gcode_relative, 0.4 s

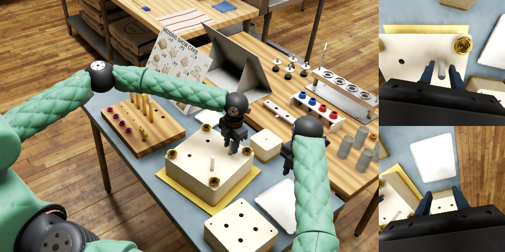R 701 -588 232, 1 0 -100, -35 -94 -1, 49. L 785 -318 150, 1 0 -100, -35 -94 0, 36. Base. Camera -151 -743 1151, 63 41 -66, 56 -83 1

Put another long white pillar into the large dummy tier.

T2 G91 G1 X0.7 Y1.0 Z25.4
